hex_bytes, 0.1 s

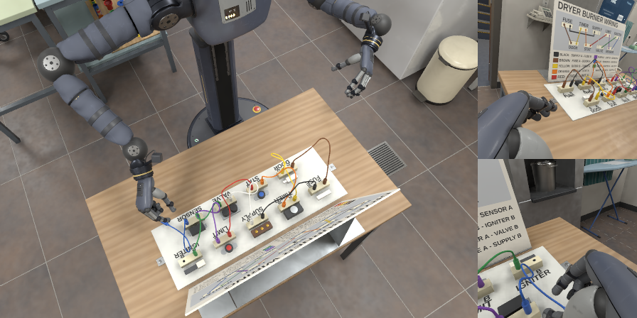R -258 1053 361, 58 77 -26, -37 -3 -93, 9, tips 15 29 125, 15 64 126, 7 44 74, -10 40 66, -22 39 60. L 310 990 811, -76 59 -27, -27 9 96, 96, tips 15 12 123, 21 -106 124, 4 -106 125, -13 -107 122, -28 -104 102. Camera 1131, -4 89 46, 100 4 0

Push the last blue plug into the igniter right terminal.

7E08007E682B7617A9E87800800800800800800800800800800800800800800800800800800800800800000800800800800800800800800800800800800800800800
